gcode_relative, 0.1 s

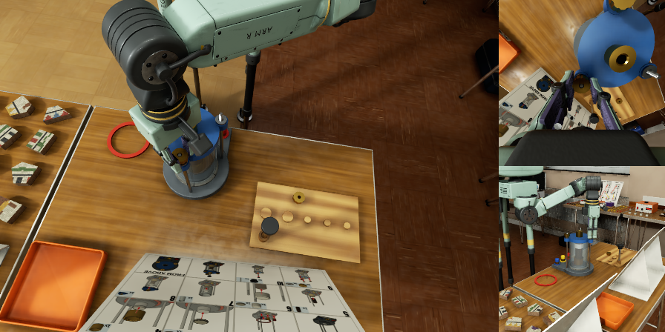R 651 23 987, 0 0 -100, -77 63 0, 27. Base. Camera 883 133 1457, -43 4 -90, -8 99 8

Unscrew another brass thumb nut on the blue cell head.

G91 G1 X0.0 Y0.0 Z0.0 A0.0 B0.0 C11.5 S17.7
